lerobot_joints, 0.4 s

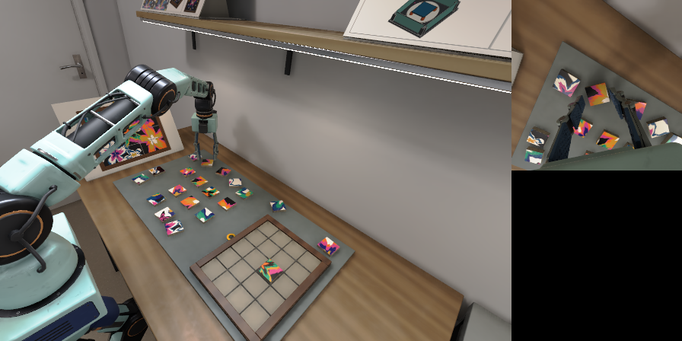R joints -19 66 27 48 -26 71 -7, 619 330 54, 0 0 -100, 73 -69 0, 58. Torso joints 330. Base. Camera 127 -456 598, 59 58 -56, 73 -69 6
{"j1.pos": -18.5, "j2.pos": 66.3, "j3.pos": 27.5, "j4.pos": 47.9, "j5.pos": -26.4, "j6.pos": 70.6, "j7.pos": -6.8, "grip.pos": 42, "t1.pos": 329.8, "forward.pos": 0.0, "left.pos": 0.0, "turn_left.pos": 0.0}

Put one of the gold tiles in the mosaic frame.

{"j1.pos": -18.5, "j2.pos": 66.9, "j3.pos": 26.7, "j4.pos": 49.4, "j5.pos": -26.7, "j6.pos": 68.5, "j7.pos": -5.9, "grip.pos": 42, "t1.pos": 329.9, "forward.pos": 0.0, "left.pos": 0.0, "turn_left.pos": 0.0}
